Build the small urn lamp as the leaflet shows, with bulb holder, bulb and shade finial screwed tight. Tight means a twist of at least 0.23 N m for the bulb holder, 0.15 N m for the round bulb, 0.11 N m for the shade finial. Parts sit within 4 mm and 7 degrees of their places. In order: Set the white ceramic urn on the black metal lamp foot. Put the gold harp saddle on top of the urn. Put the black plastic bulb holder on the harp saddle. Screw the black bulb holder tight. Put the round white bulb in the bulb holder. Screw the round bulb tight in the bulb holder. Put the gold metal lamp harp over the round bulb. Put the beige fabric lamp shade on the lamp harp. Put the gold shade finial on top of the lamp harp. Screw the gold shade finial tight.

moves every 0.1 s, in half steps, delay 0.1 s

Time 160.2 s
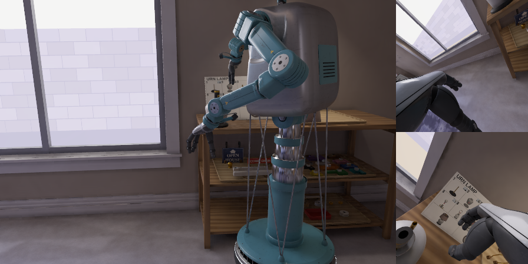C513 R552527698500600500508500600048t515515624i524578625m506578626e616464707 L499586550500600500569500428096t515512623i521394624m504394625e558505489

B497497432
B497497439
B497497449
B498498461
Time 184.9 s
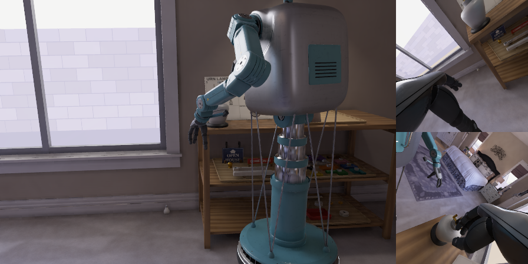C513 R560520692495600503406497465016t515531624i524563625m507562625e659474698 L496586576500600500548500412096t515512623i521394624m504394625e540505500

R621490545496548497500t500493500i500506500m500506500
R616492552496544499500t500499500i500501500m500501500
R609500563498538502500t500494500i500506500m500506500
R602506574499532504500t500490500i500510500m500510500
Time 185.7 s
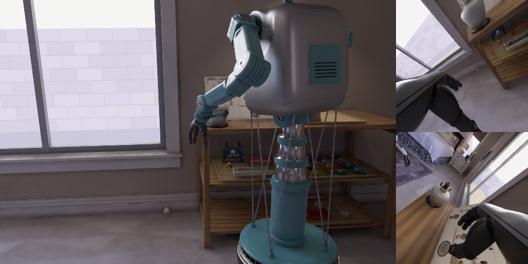C513 R605520719492600503402491519049t515515624i524579625m507579625e696472679 L496586576500600500548500412096t515512623i521394624m504394625e540505500

R589512595503524510500
R587512598503524510500e513494488
R581516594503522510500
R572524590503520510500
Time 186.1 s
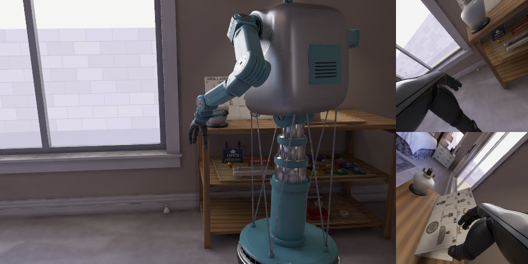C513 R623522739485599507408484535050t515514624i524579625m507580625e700471676 L496586576500600500548500412096t515512623i521394624m504394625e540505500

R559536581503516510500
R544542575506514511500
R529552567507510511500
R516562558507508511500
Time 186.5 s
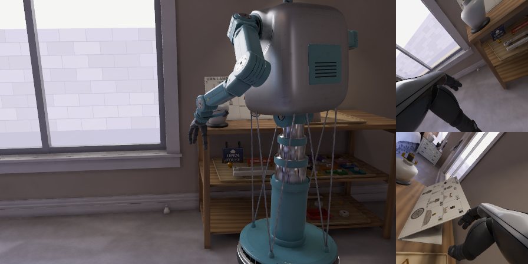C513 R634530756478597511414475545050t515514624i524579625m507580625e695477680 L496586576500600500548500412096t515512623i521394624m504394625e540505500

R505568556507506509500
R499568555507504509500
R498560549507504509500
R499550538505504507500
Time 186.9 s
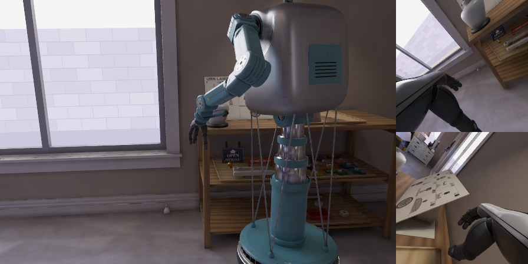C513 R635543768471594516418466546050t515514624i524579625m507580625e683488686 L496586576500600500548500412096t515512623i521394624m504394625e540505500

R500534528504502503500
R500522518502502502500
R501512510e478518505
R501506504
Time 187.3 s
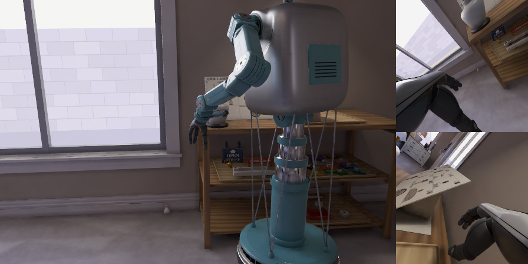C513 R635550773468593519420463547050t515514624i524579625m507580625e674493688 L496586576500600500548500412096t515512623i521394624m504394625e540505500

R500504502500500500500
hold
hold
hold
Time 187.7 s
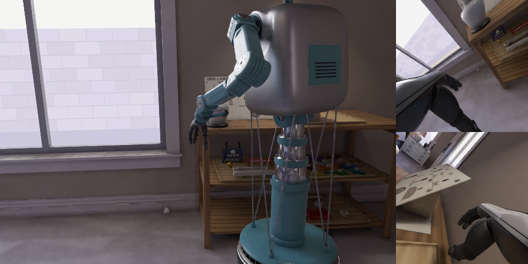C513 R635551773468593519420463547050t515514624i524579625m507580625e673494689 L496586576500600500548500412096t515512623i521394624m504394625e540505500

R502490498498504498500
R505476495496508499500
R511456493492512497500
R517438492485518494500
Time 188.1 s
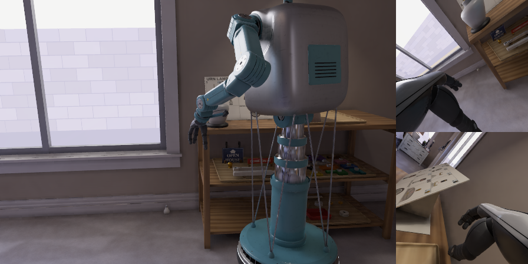C513 R636547773469593518421465551050t515514624i524579625m507580625e680491687 L496586576500600500548500412096t515512623i521394624m504394625e540505500

R519424490481524492500
R520416485479526493500
R522416481477530491500
R522422479474534489500t500499500i500501500m500501500
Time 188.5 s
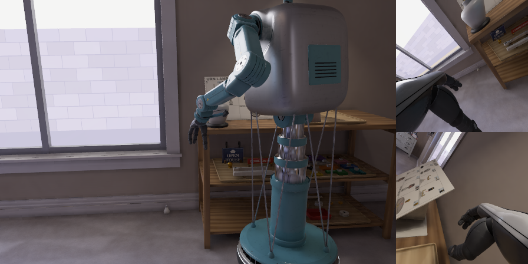C513 R640531770477597510430477567050t515514624i524579625m507580625e691478683 L496586576500600500548500412096t515512623i521394624m504394625e540505500

R525434477470538488500
R531444474468542488500t500498500i500502500m500502500
R535452473466546486500
R535458471464546485500t500498500i500502500m500502500
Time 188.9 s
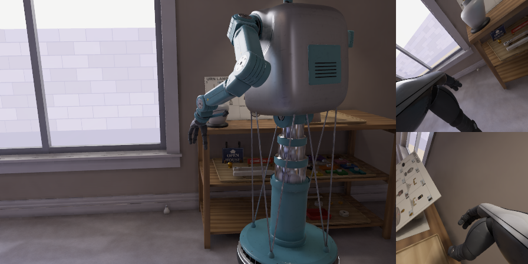C513 R646518764487599494451499587053t515513624i524581625m507581625e695470681 L496586576500600500548500412096t515512623i521394624m504394625e540505500

R537460471464546485500
R537460471464546485500t500498500i500502500m500502500
R537460471464548485500e482474514
R535462471464546485500t500498500i500502500e478472517
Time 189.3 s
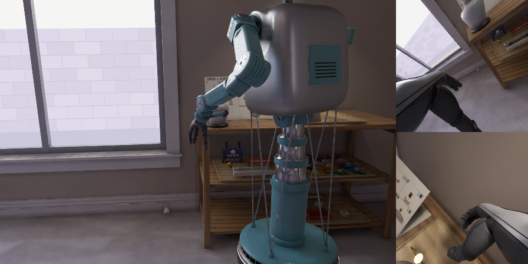C513 R655510757492596472484526595057t515511624i524582625m507583625e693466683 L496586576500600500548500412096t515512623i521394624m504394625e540505500

R533464476468542486500
R527470478472536487500m500501500
R518478484479524493500
R511488489485516496500
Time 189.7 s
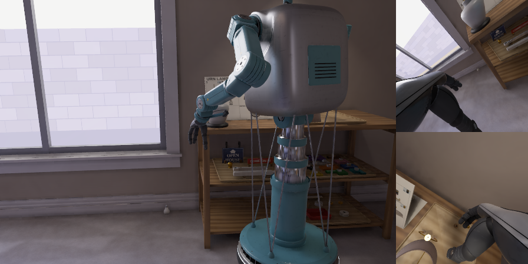C513 R661502751490589455514546588059t515510625i524584625m507584625e689462685 L496586576500600500548500412096t515512623i521394624m504394625e540505500

R503494496
R500498498498502498500
hold
hold
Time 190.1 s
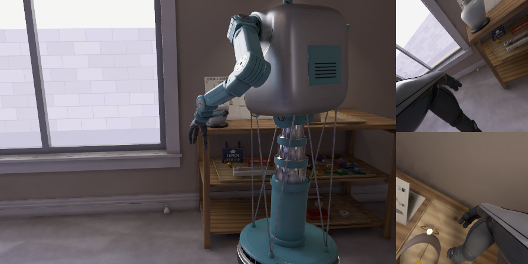C513 R662501750489587452519550585059t515510625i524584625m507584625e688461686 L496586576500600500548500412096t515512623i521394624m504394625e540505500

hold
B502503503
B507511510
B514523521
B520535531
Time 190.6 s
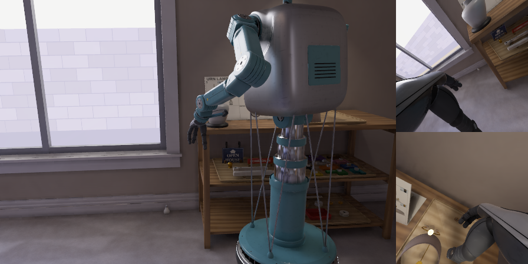C513 R656501752489587451517550585059t515510625i524584625m507584625e679461689 L493586574500600500549500413096t515512623i521394624m504394625e537505499

B525545538
B529550543
B530552546
B529552545
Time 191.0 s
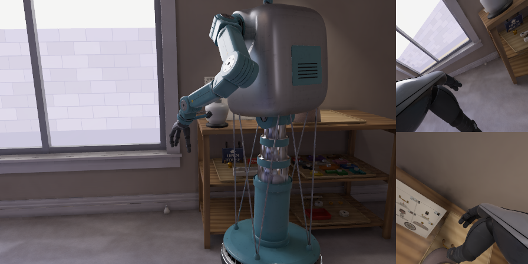C513 R611501757496587450507550586059t515510625i524584625m507584625e640461698 L472586562500600500559500420096t515512623i521394624m504394625e524505491

B526548541
B523540535
B517530527
B511518517
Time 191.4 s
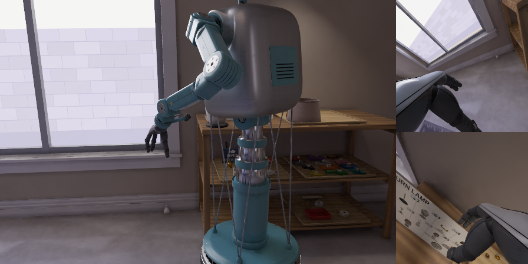C513 R567501757502587450497550587059t515510625i524584625m507584625e607461702 L452587546500600500569500427096t515512623i521394624m504394625e513505483

hold
hold
hold
hold
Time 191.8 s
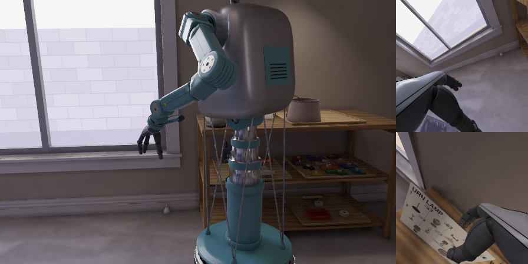C513 R561501757502587450495550587059t515510625i524584625m507584625e604461702 L450586544500600500570500429096t515512623i521394624m504394625e513505483

hold
hold
hold
R497508508t501501500i500499500
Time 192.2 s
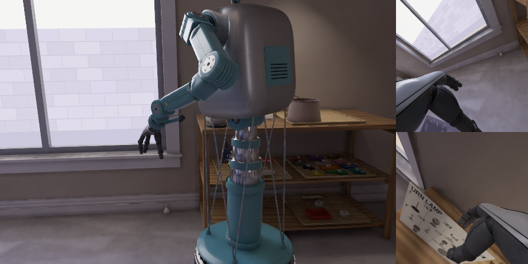C513 R561501756502587450495550587059t515510625i524584625m507584625e604461702 L450586544500600500570500429096t515512623i521394624m504394625e513505483

R494520517t501507500i500496500m500497500
R489534528t500502500i500498500m500498500
R486544536500498500500t500504500i500495500m500495500
R485550536t500504500i500495500m500495500
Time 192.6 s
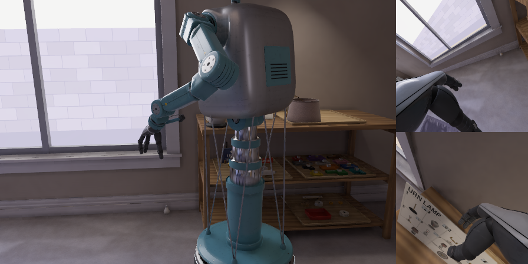C513 R560506761502587450495550586054t515513625i524581625m507582625e597463704 L450586544500600500570500429096t515512623i521394624m504394625e513505483

R486552532i500495500m500495500
R492552513t500504500i500496500m500495500
R495552495t500505500m500497500
R502550482t501516497i499492499m499492498
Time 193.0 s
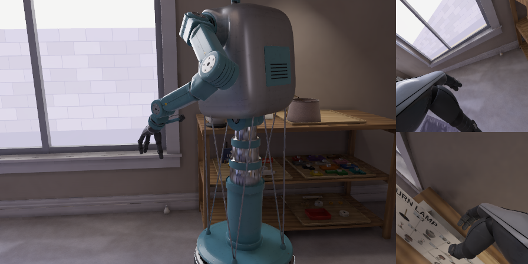C513 R557517765503586450494550586043t515518625i524575625m507576625e593467705 L450586544500600500570500429096t515512623i521394624m504394625e513505483

R503546475t500502500i500498500m500498500
R503540477500500500500t499497500i500501500m500501500
R502530482m500503501
R500520488
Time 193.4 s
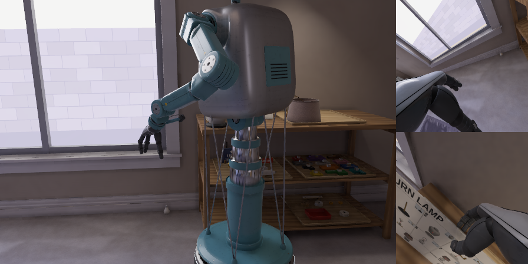C513 R558526761503587450494550586037t515522624i524573625m506574625e599470703 L450586544500600500570500429096t515512623i521394624m504394625e513505483

R501512494t500498500
hold
hold
Rt500503500i500498500m500497500
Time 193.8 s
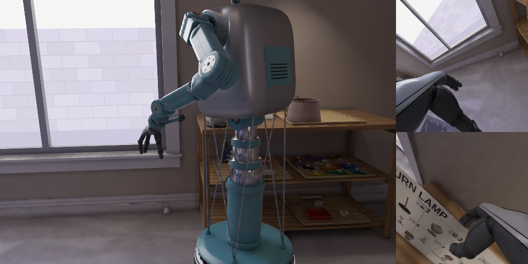C513 R558529760503587450494550586040t515519624i524574625m506574625e600471703 L450586544500600500570500429096t515512623i521394624m504394625e513505483

Rt500505500i500496500m500495500
Ri500496500
Rt500504500i500496500m500495500
Rt500503500i500496500m500495500
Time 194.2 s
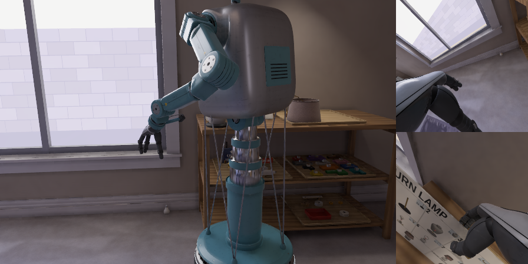C513 R558528760503587450494550586030t515524624i524570625m506569625e600471703 L450586544500600500570500429096t515512623i521394624m504394625e513505483

Rt500503500i500496500m500495500
Rt500504500i500496500m500495500
Ri500496500m500495500
Rt500504500i500496500m500495500
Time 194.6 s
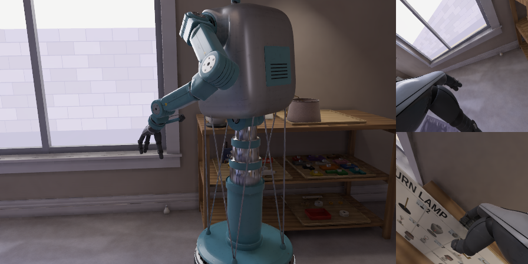C513 R558528760503587450494550586021t515528624i524565625m506563625e600471703 L450586544500600500570500429096t515512623i521394624m504394625e513505483

Rt500504500i500496500m500495500
Rt500504500i500495500m500495500
Rt500504500i500495500m500495500
Rt500504500i500495500m500495500
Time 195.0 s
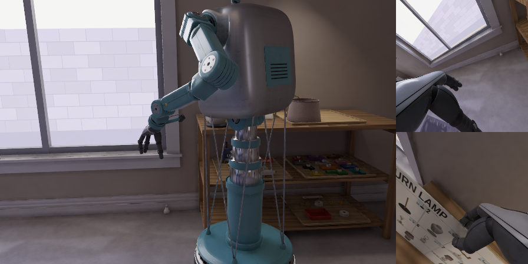C513 R558528760503587450494550586010t515533624i524559625m506556625e600471703 L450586544500600500570500429096t515512623i521394624m504394625e513505483

Rt500504500i500495500m500495500
Rt500504500i500495500m500496500
Rt500504500i500495500m500499500
R500500498t500504500i500496500
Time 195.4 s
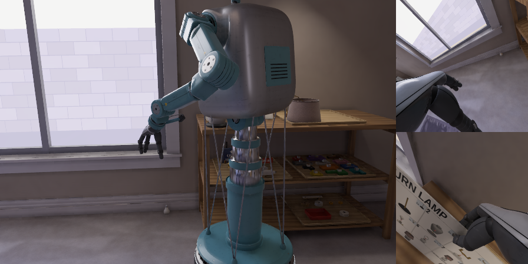C513 R558528760503587450494550586001t516537624i524553626m506553626e600471703 L450586544500600500570500429096t515512623i521394624m504394625e513505483

Rt500506498i499497499m500495498
Rt502520491i497490495m499488493
Rt504532482i495484491m498482489
Rt505535480i496483491m498481488
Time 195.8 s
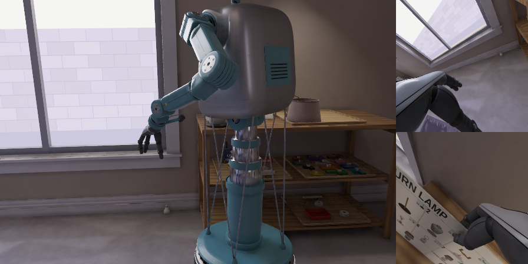C513 R558529759503587450494550586000t516539623i525551625m507551625e600471703 L450586544500600500570500429096t515512623i521394624m504394625e513505483

Rt505535481
Rm498482489
Ri497483491
R502498502
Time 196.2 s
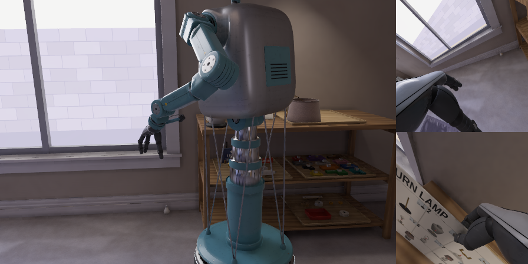C513 R558529759503587450494550586000t515540623i521551625m506551625e600471703 L450586544500600500570500429096t515512623i521394624m504394625e513505483

hold
R500498500
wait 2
R500498500
R500496500
hold
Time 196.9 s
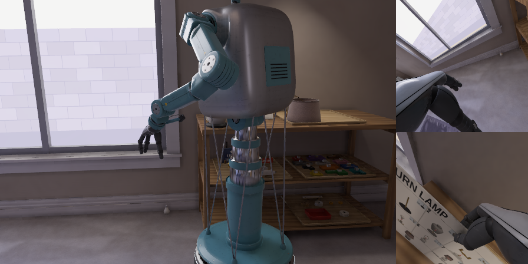C513 R558528760503587450494550586000t515540623i523551624m506551625e600471703 L450586544500600500570500429096t515512623i521394624m504394625e513505483

R500492500
R500490500
R500490500
hold
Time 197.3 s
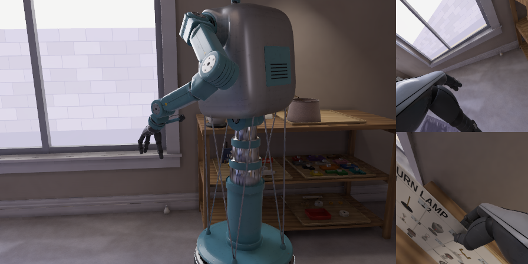C513 R558527760503587450494550587000t515540623i523551624m506551625e600470703 L450586544500600500570500429096t515512623i521394624m504394625e513505483

R500496500
hold
hold
hold
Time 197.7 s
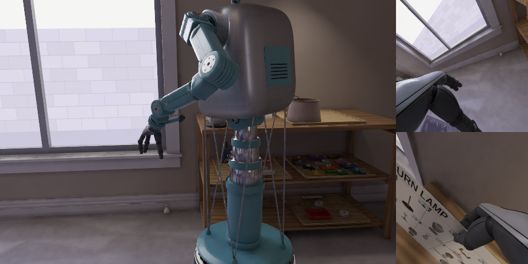C513 R558527760503587450494550587000t516540623i523551624m506551625e600470703 L450586544500600500570500429096t515512623i521394624m504394625e513505483

R501496496
R501494494
R502488488t504535481i497484492
R502482484
R503480479
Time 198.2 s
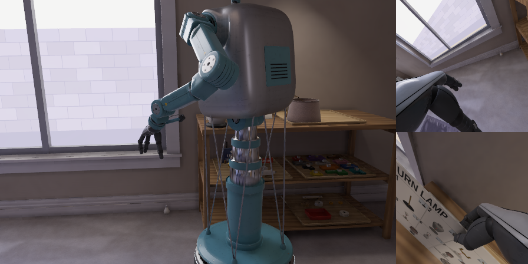C513 R558525758503587450494550587000t515540623i521552624m506551625e603470702 L450586544500600500570500429096t515512623i521394624m504394625e513505483

R503480479i499482492
R501474478
R501468476
R501464474
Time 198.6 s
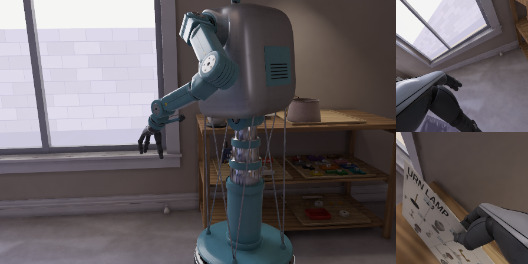C513 R559520753503587451494549587000t516539624i523551625m506550625e608468701 L450586544500600500570500429096t515512623i521394624m504394625e513505483

R501464474t503535480i496484492
R501466478e513484494
R502472482
R500482488
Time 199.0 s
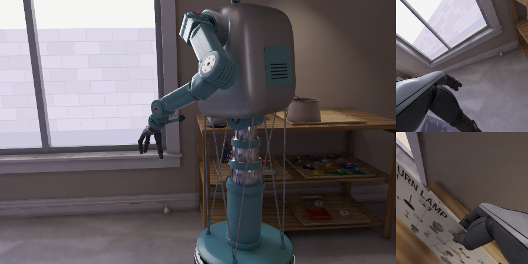C513 R559513748503587451494549587000t516539624i524551625m506550625e611466699 L450586544500600500570500429096t515512623i521394624m504394625e513505483

hold
R500496500
hold
R500498500
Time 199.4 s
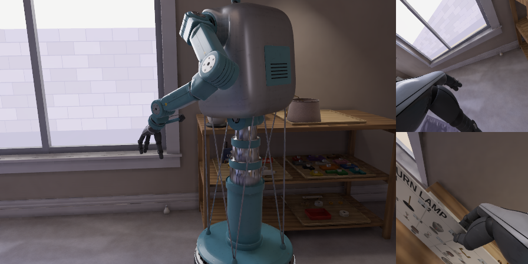C513 R559512747503587450494550587000t516539624i524551625m506550625e611466699 L450586544500600500570500429096t515512623i521394624m504394625e513505483

hold
hold
hold
hold
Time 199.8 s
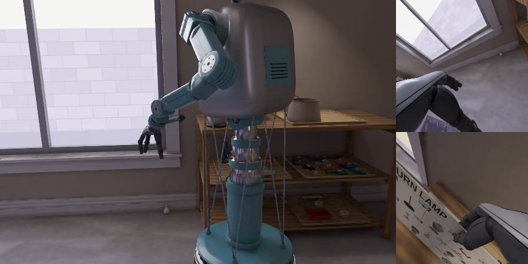C513 R559512747503587450494550587000t516539624i524551625m506550625e611466699 L450586544500600500570500429096t515512623i521394624m504394625e513505483

R500500498
hold
hold
hold
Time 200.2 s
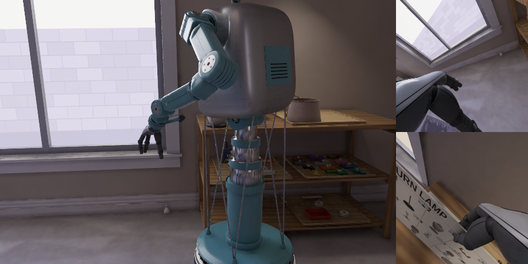C513 R559512747503587450494550587000t516539624i524551625m506550625e611466699 L450586544500600500570500429096t515512623i521394624m504394625e513505483

B501501500
B504504500
B509510499
B515516499
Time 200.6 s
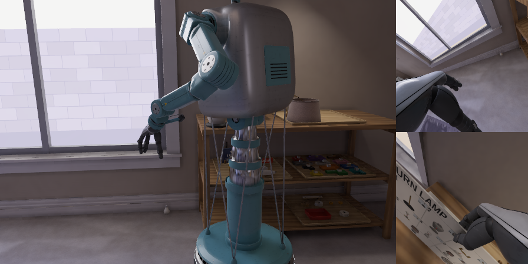C513 R558512747503587450494550587000t516539624i524551625m506550625e609466699 L448586544500600500570500429096t515512623i521394624m504394625e510505483

B520521499
R496498501t502536480i496485492m498483490 B524526499
B529531498
B533535498
